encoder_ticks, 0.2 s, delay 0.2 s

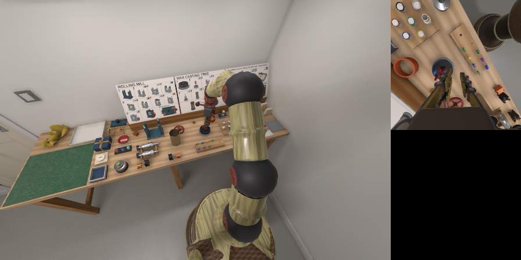R joints 11 23 23 84 3 53 110, 628 -103 154, -5 6 -100, -83 55 7, 22. Torso joints 255. Camera 51 168 890, 59 -19 -79, -30 -95 0
2174,2307,2310,3009,2086,2652,3301,22,255

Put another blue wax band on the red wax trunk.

2121,2217,2388,3147,2054,2492,3061,22,255
